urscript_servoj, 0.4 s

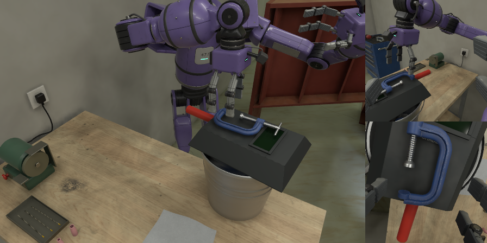R joints 111 54 -64 81 -84 102 9, 619 -92 384, 14 1 -99, 69 -72 9, 109. L joints 60 60 6 85 -41 87 -31, 524 200 531, -2 -100 -8, -97 1 23, 128. Torso joints 518. Camera 1252 -380 833, -78 18 -60, 23 97 -1
servoj([1.9345, 0.9369, -1.1244, 1.4173, -1.4662, 1.7751, 0.1651]) # right
rq_move(37) # right
servoj([1.0452, 1.0480, 0.1012, 1.4888, -0.7162, 1.5137, -0.5379]) # left
rq_move(0) # left
set_torso([0.518])

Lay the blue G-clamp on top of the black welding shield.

servoj([1.8833, 1.1943, -1.0449, 1.8126, -1.5032, 1.6799, 0.2982]) # right
rq_move(39) # right
servoj([1.0473, 1.0475, 0.0995, 1.4852, -0.7168, 1.5153, -0.5390]) # left
